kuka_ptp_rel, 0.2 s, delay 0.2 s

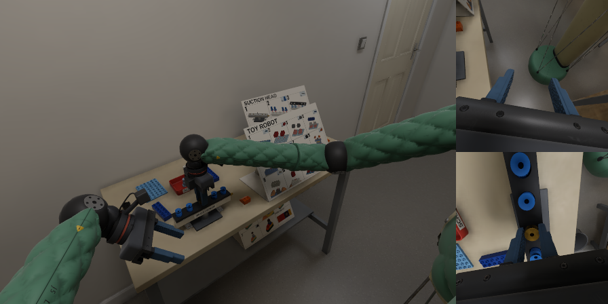R joints 50 1 -60 82 -136 106 152, 751 206 91, 0 0 -100, -100 -1 0, 23. L joints 28 72 -39 111 -58 86 -92, 559 388 189, -37 -67 -64, -87 49 0, 60. Torso joints 794. Base. Camera 183 506 660, 68 -52 -52, -63 -77 -6

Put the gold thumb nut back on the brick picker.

R: GRIP(37.6)
L: PTP_REL {A1 -0.01, A2 0.02, A3 0.01, A4 0.05, A5 0.00, A6 -0.03, A7 0.02}
